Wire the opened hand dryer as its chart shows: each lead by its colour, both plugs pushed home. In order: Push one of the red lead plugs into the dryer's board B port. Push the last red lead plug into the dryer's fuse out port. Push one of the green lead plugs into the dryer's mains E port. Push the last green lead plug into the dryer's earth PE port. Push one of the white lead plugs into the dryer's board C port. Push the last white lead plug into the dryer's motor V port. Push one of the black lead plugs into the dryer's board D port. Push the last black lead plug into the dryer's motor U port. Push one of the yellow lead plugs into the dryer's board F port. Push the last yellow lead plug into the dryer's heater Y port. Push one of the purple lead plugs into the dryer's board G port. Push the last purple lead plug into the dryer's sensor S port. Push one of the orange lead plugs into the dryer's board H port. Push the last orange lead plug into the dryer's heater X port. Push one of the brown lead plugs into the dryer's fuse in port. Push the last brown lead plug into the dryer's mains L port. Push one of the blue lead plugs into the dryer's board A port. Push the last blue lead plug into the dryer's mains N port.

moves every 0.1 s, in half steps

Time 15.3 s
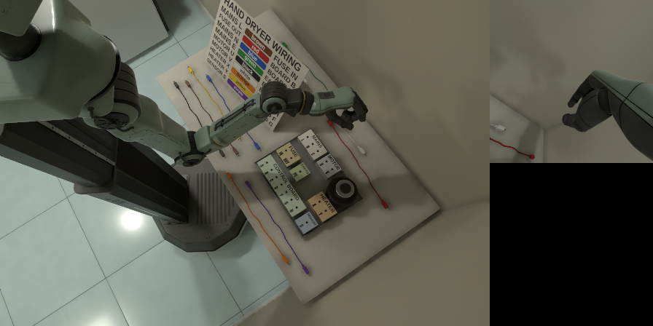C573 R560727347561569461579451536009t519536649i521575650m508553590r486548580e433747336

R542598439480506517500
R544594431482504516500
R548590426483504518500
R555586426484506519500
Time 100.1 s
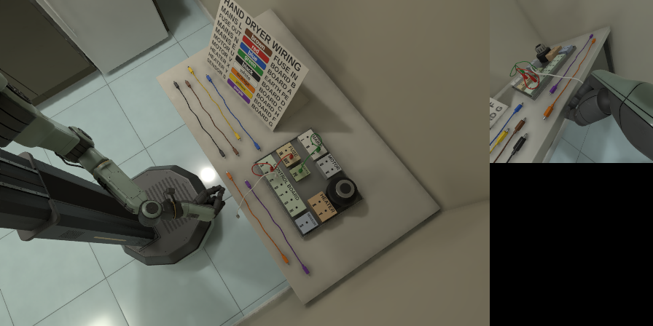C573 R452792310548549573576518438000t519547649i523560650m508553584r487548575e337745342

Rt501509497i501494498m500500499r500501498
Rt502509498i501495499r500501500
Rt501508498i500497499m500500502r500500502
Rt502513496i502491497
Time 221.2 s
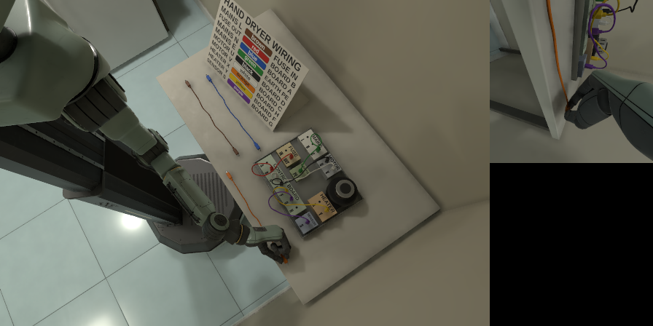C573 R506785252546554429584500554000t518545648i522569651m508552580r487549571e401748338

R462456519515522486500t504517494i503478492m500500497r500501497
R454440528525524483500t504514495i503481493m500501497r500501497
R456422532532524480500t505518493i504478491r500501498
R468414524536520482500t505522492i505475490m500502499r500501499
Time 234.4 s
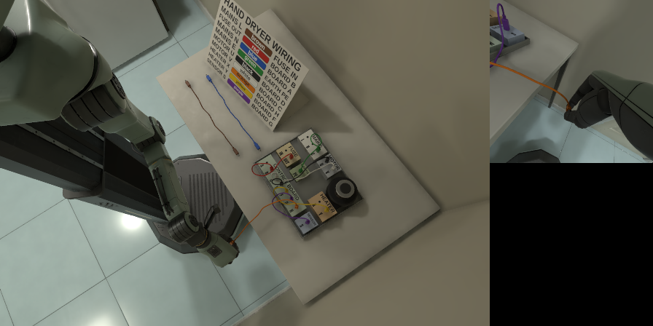C573 R463791263510597520556511418000t518544648i522568650m508554576r486552567e398747349

R516402507484536512500
R528408515487530506500
R535420523489526502500
R540428527490526499500
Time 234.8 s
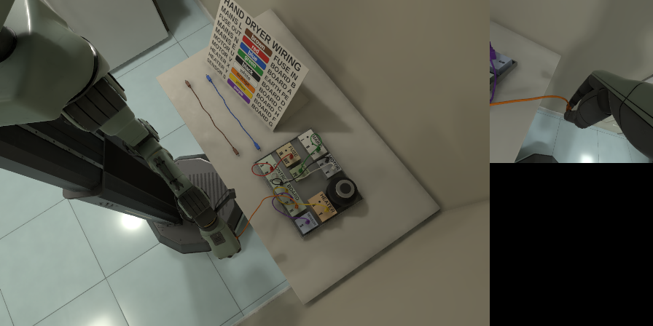C573 R468774266510599509538505407000t518544648i522568650m508554576r486552567e393746347

R544430529491524496500
R546434533490520495500
R546438533489518493500
R544440537489518490500
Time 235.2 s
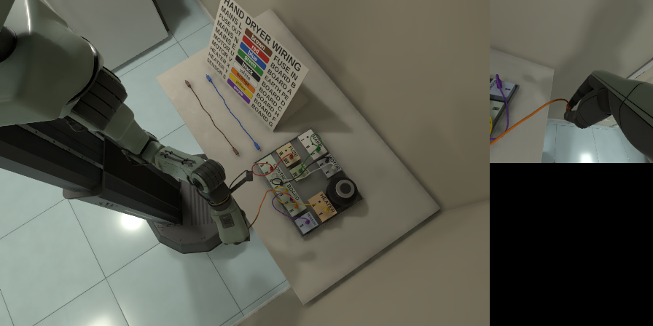C573 R479757273515599496519493402000t518544648i522568650m508554576r486552567e393747339

R542440542488518488500
R540440546487516487500
R540442550488516484500
R541444555490516483500
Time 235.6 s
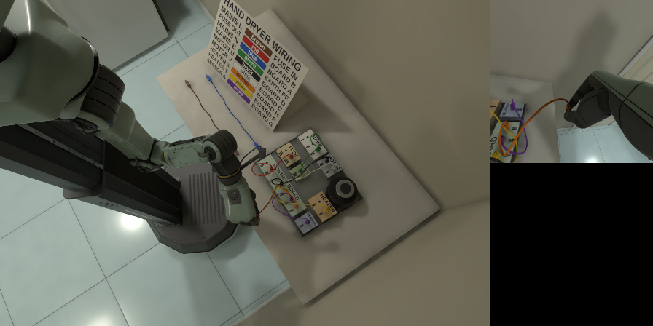C573 R488744283525595483504482402000t518544648i522568650m508554576r486552567e399748333

R546446559490516480500
R557450561493518476500
R569458563493520474500t508534485
R585476563498520473500
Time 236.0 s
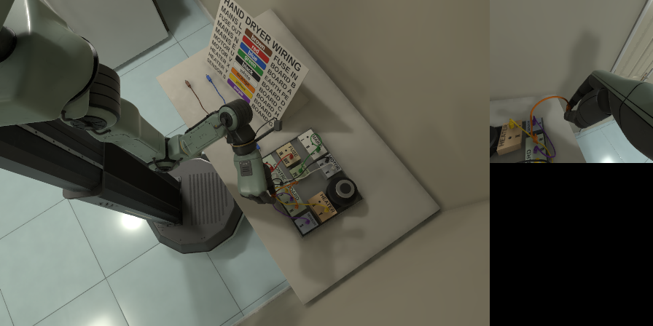C573 R501733296539588472485476404000t519544648i522568650m508554576r486552567e412748332

R599500554502520473500
R611532535508520479500
R613558515513520483500
R600580495516520488500
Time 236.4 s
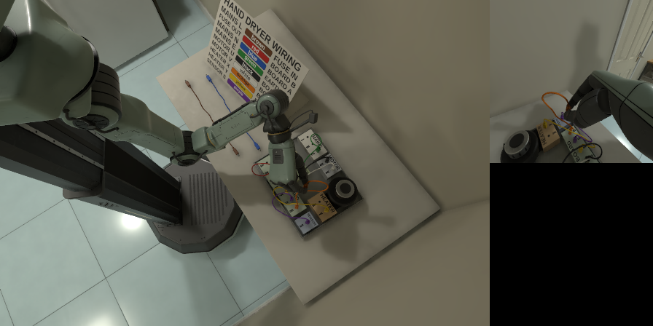C573 R522739303548582469468484407000t519544649i522568650m508554576r486552567e430746336

R581592479516518492500
R558592476516516495500
R539588479517514497500
R520578483513512499500t505534485i507466484
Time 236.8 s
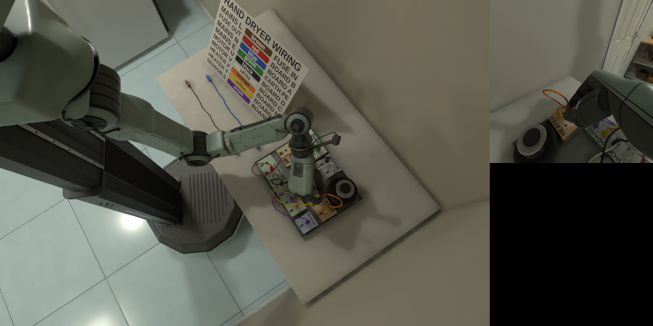C573 R537761298547584473454497411000t519544649i522568650m508554576r486552567e439743335

R509566488510508501500
R503552493
R502538499
R500522500
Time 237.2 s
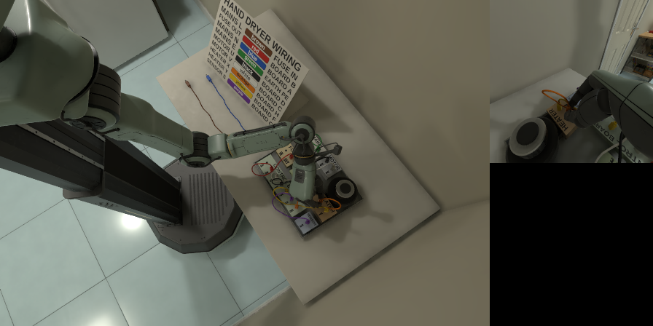C573 R538771297546585474452499413000t518544648i522568650m508554576r486552567e440743334

hold
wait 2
R501502502
R501502506498500501500
R501504506
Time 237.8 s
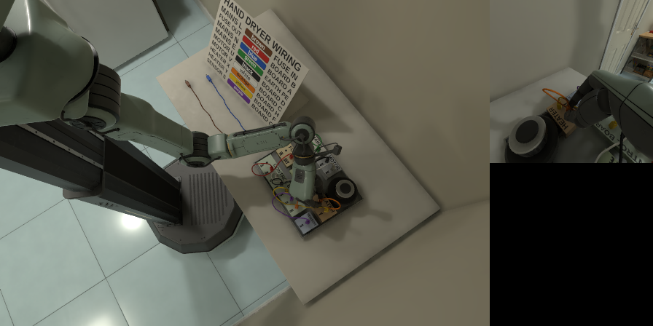C573 R538772297546585474452499412000t518544648i522568651m508554576r486552567e440743334

R502506503
R502508499
R500510500
R500512500
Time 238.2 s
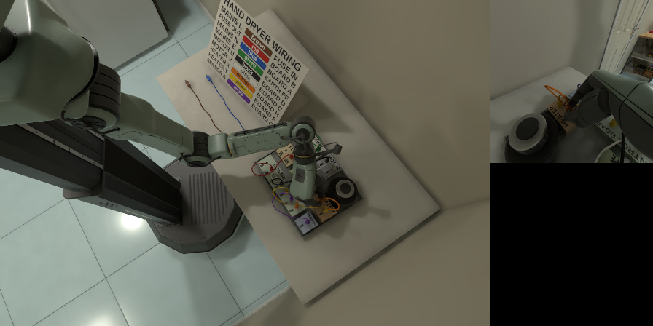C573 R538773298546585473452498412000t518544648i522568650m508554576r486552567e440743334

R500512500
R500514500501500502500
R500518500
R500520500
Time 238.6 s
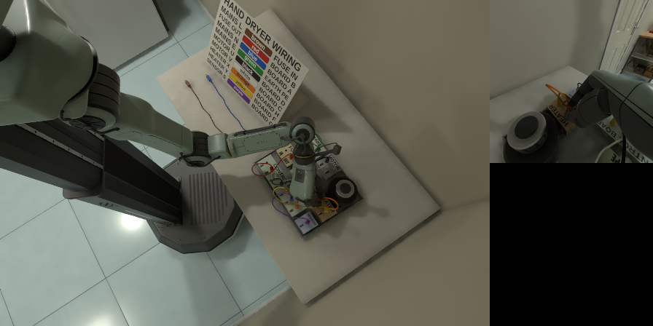C573 R538775298546585473452498412000t519544648i522568650m508554576r486552567e440743334

R500522500
R501522502
R502502499500500500500
R502500499501500502500
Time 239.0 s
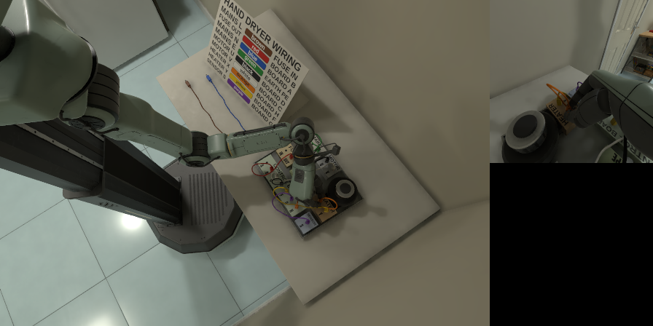C573 R538776298546585473452499412000t519544649i522568651m508554576r486552567e439743334

hold
hold
hold
hold
